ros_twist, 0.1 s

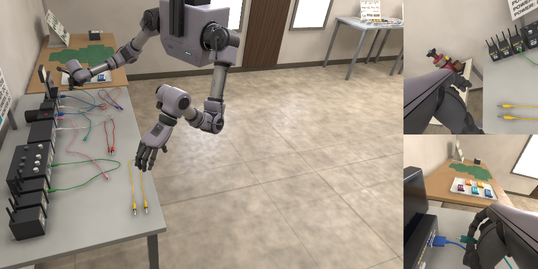R 335 -693 89, 28 -21 -94, -73 -68 -6, 1, tips 16 34 108, 22 54 109, 5 45 63, -12 43 56, -28 40 51. L 522 321 262, 0 0 -100, -100 0 0, 96, tips 15 12 123, 26 -106 124, 5 -106 125, -16 -106 122, -40 -102 103. Base. Camera 990 931 897, -63 -53 -57, -67 74 6

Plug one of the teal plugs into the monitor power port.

right_twist: {linear: {x: 0.065, y: 0.049, z: -0.118}, angular: {x: -0.04, y: -0.06, z: 0.06}}
right_gripper: {position: 0.000}
right_thumb: {thumb_x: 0.000, thumb_y: 0.000, thumb_z: 0.000}
right_index: {index_x: 0.000, index_y: 0.000, index_z: 0.000}
right_middle: {middle_x: 0.000, middle_y: 0.000, middle_z: 0.000}
right_ring: {ring_x: 0.000, ring_y: 0.000, ring_z: 0.000}
right_little: {little_x: 0.000, little_y: 0.000, little_z: 0.000}
left_twist: {linear: {x: 0.000, y: 0.000, z: 0.000}, angular: {x: 0.00, y: 0.00, z: 0.00}}
left_gripper: {position: 0.096}
left_thumb: {thumb_x: 0.000, thumb_y: 0.000, thumb_z: 0.000}
left_index: {index_x: 0.000, index_y: 0.000, index_z: 0.000}
left_middle: {middle_x: 0.000, middle_y: 0.000, middle_z: 0.000}
left_ring: {ring_x: 0.000, ring_y: 0.000, ring_z: 0.000}
left_little: {little_x: 0.000, little_y: 0.000, little_z: 0.000}
cmd_vel: {linear: {x: 0.000, y: 0.000}, angular: {z: 0.00}}
